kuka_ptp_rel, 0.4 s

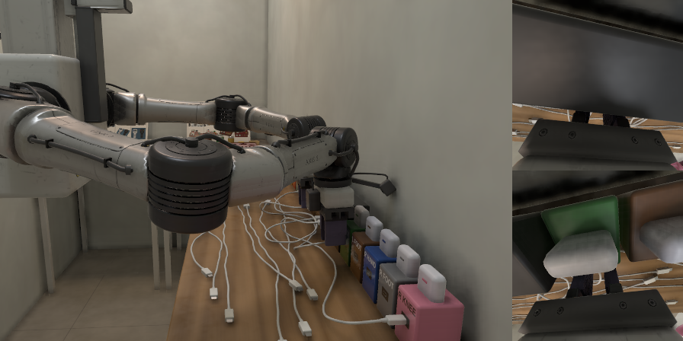R joints 78 38 -79 88 78 -91 48, 597 -219 52, 5 0 -100, 1 -100 0, 20. L joints 87 13 -92 76 -96 85 -116, 595 10 55, 6 0 -100, 0 -100 0, 21. Torso joints 273. Base. Camera 392 -934 333, 8 98 -21, 100 -8 1

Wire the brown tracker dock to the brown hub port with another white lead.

R: PTP_REL {A1 1.84, A2 0.76, A3 -0.53, A4 1.29, A5 1.60, A6 -0.83, A7 0.65}
R: GRIP(39.8)
L: PTP_REL {A1 3.11, A2 3.82, A3 1.66, A4 6.80, A5 2.12, A6 3.54, A7 9.76}
L: GRIP(39.8)
